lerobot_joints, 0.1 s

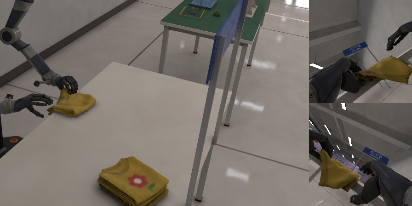R joints -50 -23 24 64 5 58 6, 404 -123 10, 81 38 -45, 40 19 90, 80, tips 15 -1 124, 21 95 125, 4 94 126, -12 95 121, -27 92 108. L joints 45 -18 -30 60 132 -65 -155, 422 55 11, 82 -39 -42, -38 18 -91, 6, tips 16 -39 122, 21 -59 125, 4 -60 124, -13 -56 122, -28 -57 109. Torso joints 655. Base. Camera 1428 -1484 1051, -29 82 -50, 91 39 11
{"right_j1.pos": -50.5, "right_j2.pos": -22.9, "right_j3.pos": 24.4, "right_j4.pos": 63.6, "right_j5.pos": 5.3, "right_j6.pos": 57.5, "right_j7.pos": 5.6, "right_grip.pos": 83, "right_thumb_x.pos": 15.0, "right_thumb_y.pos": -0.6, "right_thumb_z.pos": 124.4, "right_index_x.pos": 20.7, "right_index_y.pos": 94.8, "right_index_z.pos": 125.1, "right_middle_x.pos": 3.6, "right_middle_y.pos": 94.1, "right_middle_z.pos": 125.5, "right_ring_x.pos": -12.3, "right_ring_y.pos": 95.0, "right_ring_z.pos": 121.2, "right_little_x.pos": -26.8, "right_little_y.pos": 92.1, "right_little_z.pos": 108.1, "left_j1.pos": 45.2, "left_j2.pos": -18.4, "left_j3.pos": -29.9, "left_j4.pos": 59.5, "left_j5.pos": 131.6, "left_j6.pos": -65.2, "left_j7.pos": -155.4, "left_grip.pos": 6, "left_thumb_x.pos": 16.0, "left_thumb_y.pos": -39.0, "left_thumb_z.pos": 122.4, "left_index_x.pos": 20.8, "left_index_y.pos": -59.4, "left_index_z.pos": 124.9, "left_middle_x.pos": 3.9, "left_middle_y.pos": -60.3, "left_middle_z.pos": 124.4, "left_ring_x.pos": -12.8, "left_ring_y.pos": -55.9, "left_ring_z.pos": 121.8, "left_little_x.pos": -27.6, "left_little_y.pos": -57.3, "left_little_z.pos": 109.4, "t1.pos": 654.5, "forward.pos": 0.0, "left.pos": 0.0, "turn_left.pos": 0.0}

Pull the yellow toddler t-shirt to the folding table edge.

{"right_j1.pos": -49.9, "right_j2.pos": -25.2, "right_j3.pos": 24.6, "right_j4.pos": 66.2, "right_j5.pos": 5.5, "right_j6.pos": 55.8, "right_j7.pos": 6.4, "right_grip.pos": 84, "right_thumb_x.pos": 15.0, "right_thumb_y.pos": -0.7, "right_thumb_z.pos": 124.3, "right_index_x.pos": 20.6, "right_index_y.pos": 94.4, "right_index_z.pos": 125.2, "right_middle_x.pos": 3.6, "right_middle_y.pos": 94.3, "right_middle_z.pos": 125.5, "right_ring_x.pos": -12.3, "right_ring_y.pos": 95.0, "right_ring_z.pos": 121.1, "right_little_x.pos": -27.2, "right_little_y.pos": 95.2, "right_little_z.pos": 106.5, "left_j1.pos": 45.2, "left_j2.pos": -18.4, "left_j3.pos": -29.9, "left_j4.pos": 59.5, "left_j5.pos": 131.6, "left_j6.pos": -65.2, "left_j7.pos": -155.4, "left_grip.pos": 0, "left_thumb_x.pos": 16.1, "left_thumb_y.pos": -46.9, "left_thumb_z.pos": 119.4, "left_index_x.pos": 20.7, "left_index_y.pos": -53.1, "left_index_z.pos": 122.6, "left_middle_x.pos": 4.0, "left_middle_y.pos": -57.8, "left_middle_z.pos": 123.5, "left_ring_x.pos": -12.7, "left_ring_y.pos": -55.9, "left_ring_z.pos": 121.6, "left_little_x.pos": -27.5, "left_little_y.pos": -57.3, "left_little_z.pos": 109.4, "t1.pos": 654.5, "forward.pos": 0.1, "left.pos": 0.0, "turn_left.pos": 0.0}
